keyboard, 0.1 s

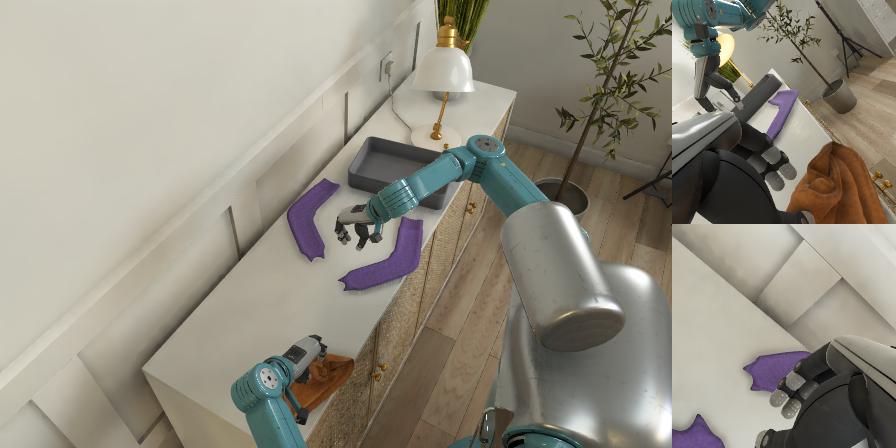R 38 954 863, 0 100 0, -80 0 59, 23, tips 15 28 125, 21 66 125, 4 66 125. L -51 1002 553, 14 96 25, -47 29 -84, 32, tips 15 -23 124, 21 -70 125, 4 -70 125. Base. Camera 1063, 0 72 70, 100 0 0

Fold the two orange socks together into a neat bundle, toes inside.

L> d3 f5 w6 k2 j1 x1 thumb 0 -1 0 index 0 1 0
